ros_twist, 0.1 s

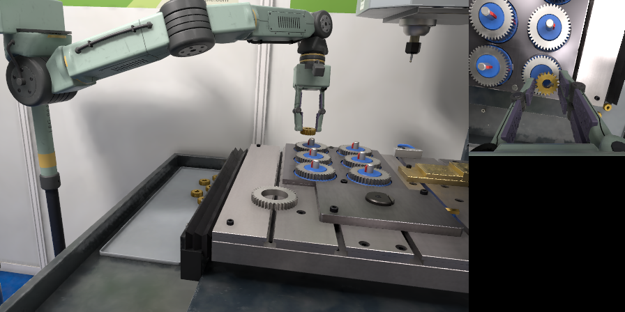R 829 173 926, 3 -23 -97, -99 -16 1, 38. Base. Camera 775 -747 1111, -14 95 -29, 99 16 4

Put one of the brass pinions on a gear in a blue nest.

twist: {linear: {x: 0.011, y: -0.006, z: 0.002}, angular: {x: 0.00, y: 0.00, z: 0.00}}
gripper: {position: 0.027}
cmd_vel: {linear: {x: 0.000, y: 0.000}, angular: {z: 0.00}}
